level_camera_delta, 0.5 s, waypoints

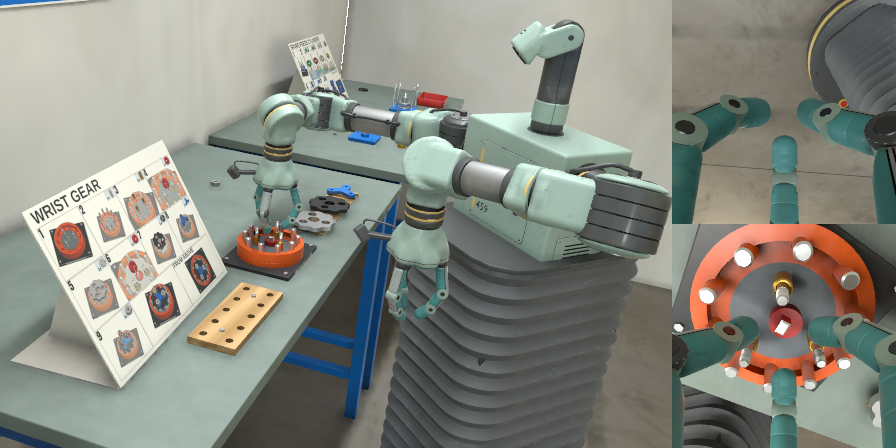R -76 594 1367, 0 100 0, 30 0 95, 37, tips 0 -27 147, 23 13 146, -23 13 146. L 173 536 946, 0 100 0, -32 0 95, 21, tips 0 18 146, 16 -9 147, -16 -9 147. Base. Camera 676, 4 39 92, 99 -11 0

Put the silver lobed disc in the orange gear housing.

R515485530501500500571t500462500i533519500m467520500 L500501500500500500499t500500500i500500500m499500500 B500500500
